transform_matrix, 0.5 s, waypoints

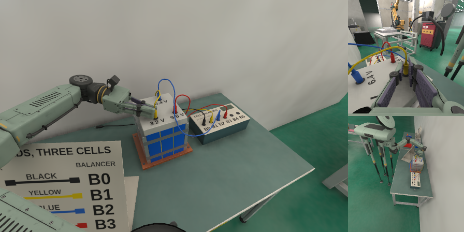R 634 -47 239, -46 -86 -22, -88 47 -2, 12. Base. Head -15 41. Camera 236 -22 555, 73 -20 -66, -26 -97 0
matrix: -0.117 -0.880 -0.460 0.634 -0.184 0.475 -0.861 -0.047 0.976 -0.016 -0.217 0.239; gripper: 0.012
base: 0.000 0.000 0.000
head: -0.262 0.720

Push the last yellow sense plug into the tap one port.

matrix: -0.118 -0.879 -0.463 0.634 -0.196 0.477 -0.856 -0.047 0.973 -0.010 -0.229 0.226; gripper: 0.000
